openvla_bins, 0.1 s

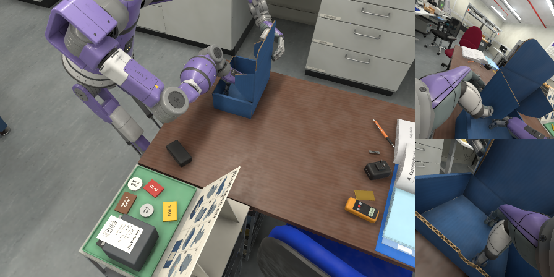R 127 -180 1393, 6 60 80, 97 15 -19, 86, tips 15 -4 124, 21 97 126, 4 98 125, -13 97 122. L 232 -330 1336, -35 92 -15, -91 -30 27, 38, tips 15 -21 124, 21 -73 125, 4 -74 125, -13 -74 122. Base. Camera 1771, -4 -60 -80

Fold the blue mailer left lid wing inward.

128 128 128 128 128 128 189 128 128 128 128 128 128 128 128 128 128 128 128 128 129 127 128 128 128 54 128 124 128 128 132 128 128 132 128 128 131 128 128 128 128
